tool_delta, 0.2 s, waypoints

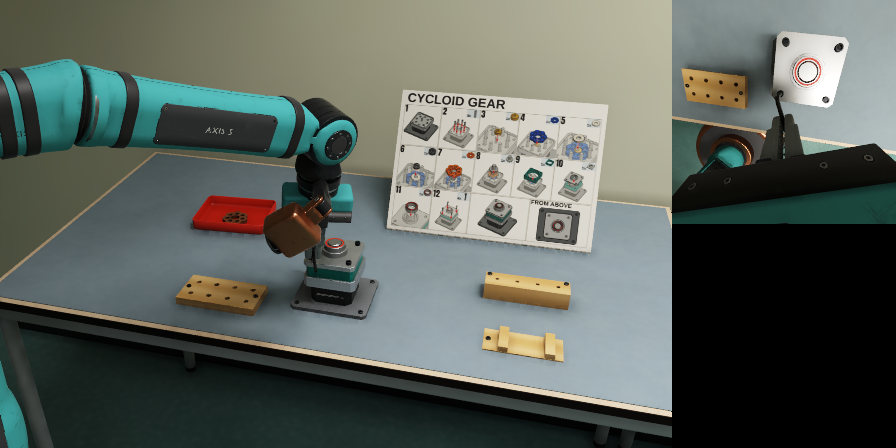R -43 612 995, -9 99 11, 99 8 8, 4. Camera 749, 0 49 87, 100 1 0

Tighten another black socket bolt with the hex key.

R500493502499502519496
